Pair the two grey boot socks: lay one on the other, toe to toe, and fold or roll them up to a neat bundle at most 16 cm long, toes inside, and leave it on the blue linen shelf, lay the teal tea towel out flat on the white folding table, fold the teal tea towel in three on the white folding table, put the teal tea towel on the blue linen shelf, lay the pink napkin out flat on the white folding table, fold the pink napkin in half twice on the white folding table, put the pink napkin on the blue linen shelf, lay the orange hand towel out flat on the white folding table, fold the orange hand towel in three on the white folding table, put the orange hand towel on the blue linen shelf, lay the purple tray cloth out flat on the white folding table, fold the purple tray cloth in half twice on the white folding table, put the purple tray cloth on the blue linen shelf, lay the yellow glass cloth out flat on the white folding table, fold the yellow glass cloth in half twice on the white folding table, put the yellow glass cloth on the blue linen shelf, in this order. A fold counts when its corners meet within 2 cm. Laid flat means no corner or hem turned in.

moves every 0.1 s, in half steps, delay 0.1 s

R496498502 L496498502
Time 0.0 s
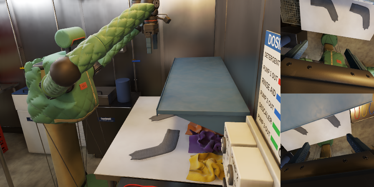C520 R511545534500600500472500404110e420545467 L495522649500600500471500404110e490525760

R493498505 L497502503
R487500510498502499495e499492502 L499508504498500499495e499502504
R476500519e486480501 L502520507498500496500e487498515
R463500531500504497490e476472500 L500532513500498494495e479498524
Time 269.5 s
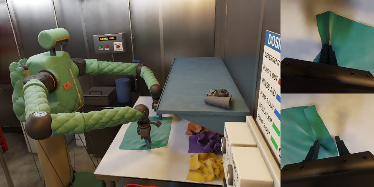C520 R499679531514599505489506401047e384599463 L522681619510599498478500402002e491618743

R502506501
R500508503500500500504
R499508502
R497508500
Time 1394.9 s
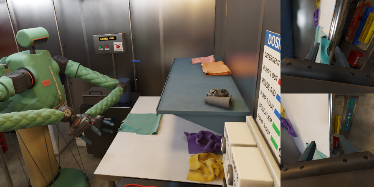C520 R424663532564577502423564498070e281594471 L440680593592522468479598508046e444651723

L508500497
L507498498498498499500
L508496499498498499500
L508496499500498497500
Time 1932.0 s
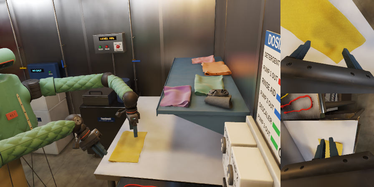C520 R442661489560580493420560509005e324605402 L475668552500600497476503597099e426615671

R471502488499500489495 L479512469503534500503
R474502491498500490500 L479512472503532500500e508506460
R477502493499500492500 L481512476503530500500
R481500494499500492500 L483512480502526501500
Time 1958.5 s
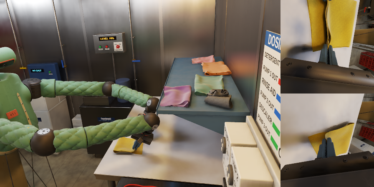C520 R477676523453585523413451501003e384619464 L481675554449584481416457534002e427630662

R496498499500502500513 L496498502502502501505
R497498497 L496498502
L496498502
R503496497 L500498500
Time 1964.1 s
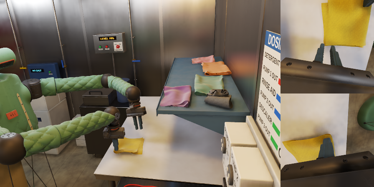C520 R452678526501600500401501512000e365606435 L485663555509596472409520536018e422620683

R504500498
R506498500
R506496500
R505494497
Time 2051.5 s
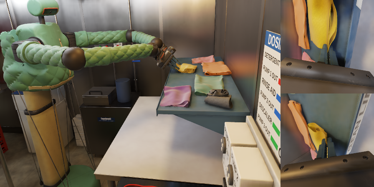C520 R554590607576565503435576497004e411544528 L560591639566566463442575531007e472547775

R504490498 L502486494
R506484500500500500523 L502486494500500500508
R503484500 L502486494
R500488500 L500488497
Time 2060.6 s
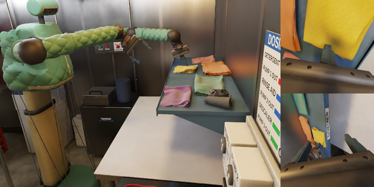C520 R502562592570571501429570499099e376527500 L571592635534594491409535523000e478540745

L496468502500500497500
L495468503
L493472505498498496514
L490478505498500493506
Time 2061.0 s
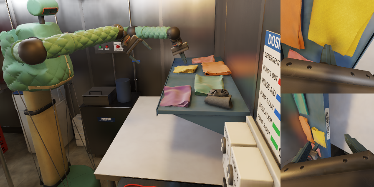C520 R502562592570571501429570499099e376527500 L571587635535593491410536523000e478537746

L483484504498500490506
L475486505498500487500
L466484506496502483510
L461486506494502482500e496502526
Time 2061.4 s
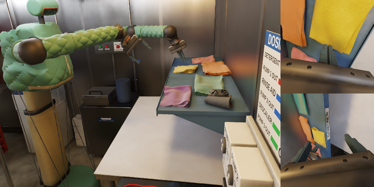C520 R502562592570571501429570499099e376527500 L568583635542590490412543522010e478536750

L456490505494500482510
L458490503494500479500
L459492505494502479507
L462490504494502482500
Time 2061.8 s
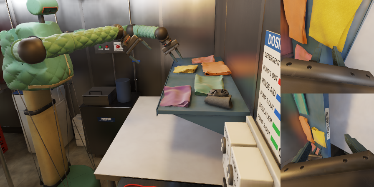C520 R502562593570571501429570499099e376527500 L559582636554583486420556520030e476535760

L466492506496502486503
L473494504498500490500
L482494503498500493500
Le503502487
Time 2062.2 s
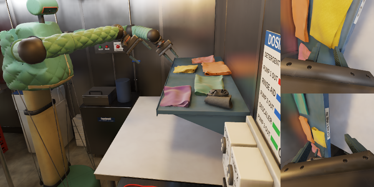C520 R502562593570571501429570499099e376527500 L552580637563576483427565519040e475536766

L496496502
hold
hold
hold
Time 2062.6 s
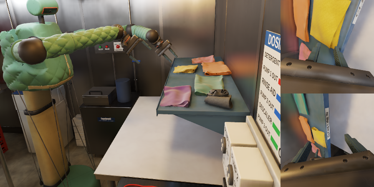C520 R502562593570571501429570499099e376527500 L551580637564575483428567519040e474535766

hold
L496498502
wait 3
L502498501502500504500
L506498502502500510505
L512500505504500517500
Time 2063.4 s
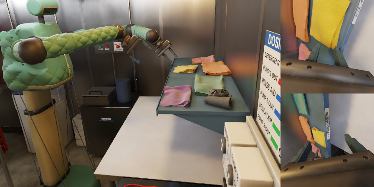C520 R502562593570571501429570499099e376527500 L552580636563576483427565519040e474535766

L516502509507500522503
L519502508508500528500
L517504504508500531500
L517504504508500531500
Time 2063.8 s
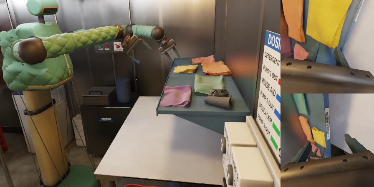C520 R502562593570571501429570499099e376527500 L555581637550585487417552522045e476534761

L513502503508500528500
L509504505506500526503
L506506505505500525500
L508508506506500524500e509508434
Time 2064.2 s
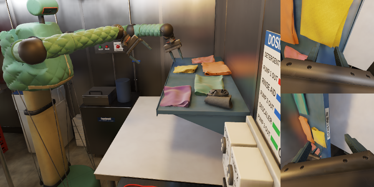C520 R502562592570571501429570499099e376527500 L559583638530595492408531524045e477535753

L506508505508500525496
L506508502507500522500
L502510501506500521500
L500510503504498517500
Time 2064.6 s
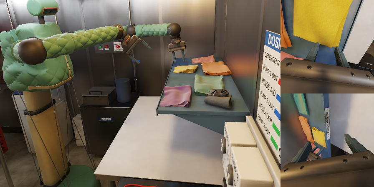C520 R502562593570571501429570499099e376527500 L561585638513599497404513526044e478535744

L500508503502498510500
L499510504502500504500
L496510505
L497512503502500501500
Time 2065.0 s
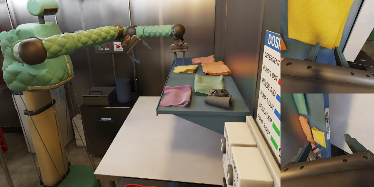C520 R502562592570571501429570499099e376527500 L562588638504600499403504525044e479537739

L497512503
L497512500
L499510502499500502500
L497506503
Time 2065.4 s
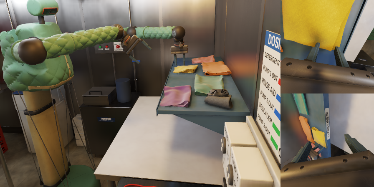C520 R502562592570571501429570499099e376527500 L561591638503600500403503525044e479539738

L499504504
hold
hold
hold
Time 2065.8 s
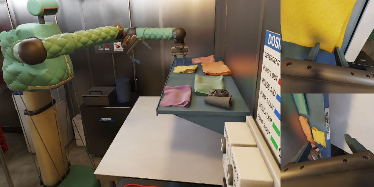C520 R502562592570571501429570499099e376527500 L562593638502600499403502525044e479540738

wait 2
L497498503
L497500503
L497500503
L497500503
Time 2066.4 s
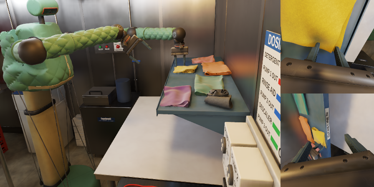C520 R502562592570571501429570499099e376527500 L562593638502600499403502525044e479540738

L497502503
hold
L497502503
hold
L499500504
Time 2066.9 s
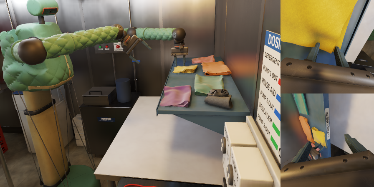C520 R502562592570571501429570499099e376527500 L562594638502600499403502525044e479540738

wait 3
L497500503500500500497
L500500503500500500490
L502502501
L504502501501500498490
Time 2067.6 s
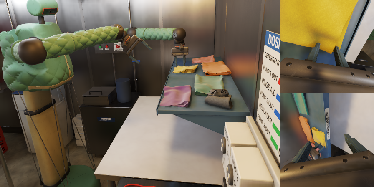C520 R502562592570571501429570499099e376527500 L562594638502600499403502525034e479540737

L504500501501500498493
L506500502500500500500
L505500504500500500497
L502500504
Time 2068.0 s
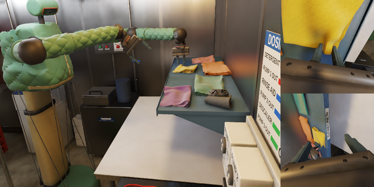C520 R502562592570571501429570499099e376527500 L563594637502600500403502525024e479540736

hold
hold
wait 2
L497500503500500503505
hold
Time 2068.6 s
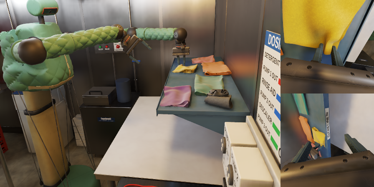C520 R502562592570571501429570499099e376527500 L564594637502600500403502525024e479540735

L499498504502500507500
L498496506502500510495
L497498503502500513500
L499498504504500511500
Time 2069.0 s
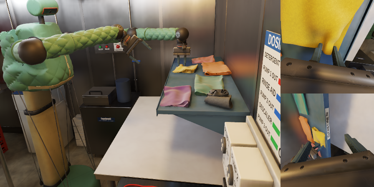C520 R502562592570571501429570499099e376527500 L564593637496600501403496525024e479540732

L499498504503500508500
L496498505500500506500
L496498505500500503500
hold
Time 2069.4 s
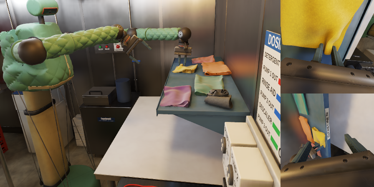C520 R502562592570571501429570499099e376527500 L564593637490599502404490525024e479541728

L496500505500500500505
hold
hold
L497500503502500501495
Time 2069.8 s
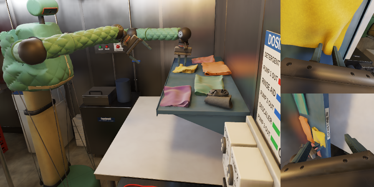C520 R502562592570571501429570499099e376527500 L564593638490600502404490525029e479541728

hold
hold
hold
hold
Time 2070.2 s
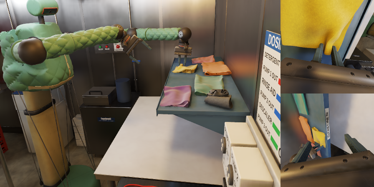C520 R502562592570571501429570499099e376527500 L564593637490599503404489525024e479541727

L498498506498500496500
L499498504498500493500
L497496503496500489500
L496494502495500485503
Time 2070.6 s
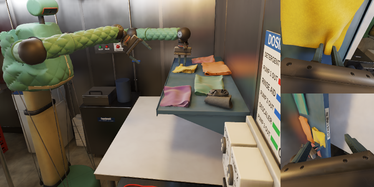C520 R502562592570571501429570499099e376527500 L564593638493600502404493526024e479541729

L497494503493500481500
L497492503493500478500e499500517
L497490503494498476500
L499490502494498476500
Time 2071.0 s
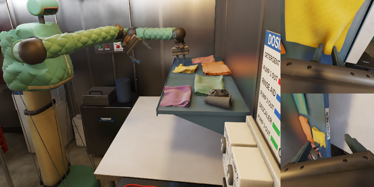C520 R502562592570571501429570499099e376527500 L564592638509600498404509525027e479540738

L499494502493500478500
L500492500494500476503
L500492503492500475500
L499490502492500475505
